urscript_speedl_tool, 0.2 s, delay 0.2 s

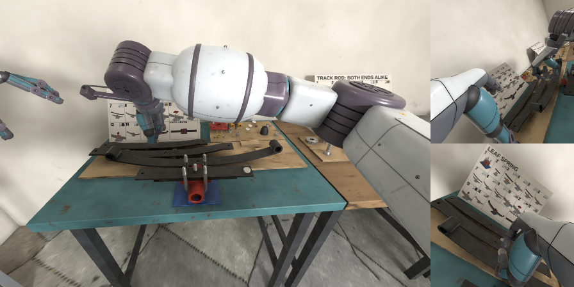R -189 270 462, 0 100 0, -8 0 100, 5, tips 24 39 133, 27 75 135, 8 54 84. L -505 168 433, 38 89 24, -52 42 -74, 119, tips 21 14 152, 30 -130 154, 6 -130 154. Base. Head -4 31. Camera 401, 0 52 86, 100 0 0

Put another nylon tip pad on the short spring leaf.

speedl(in_tool([0.043, -0.144, 0.027, 0.00, 0.00, 0.00]), a=5) # right
rq_move(255) # right
set_thumb([0.000, 0.000, 0.000]) # right
set_index([0.000, 0.000, 0.000]) # right
set_middle([0.000, 0.000, 0.000]) # right
speedl(in_tool([0.000, 0.000, 0.000, 0.00, 0.00, 0.00]), a=5) # left
rq_move(0) # left
set_thumb([0.000, 0.000, 0.000]) # left
set_index([0.000, 0.000, 0.000]) # left
set_middle([0.000, 0.000, 0.000]) # left
set_base([0.000, 0.000, 0.00])
set_head([0.00, 0.00])
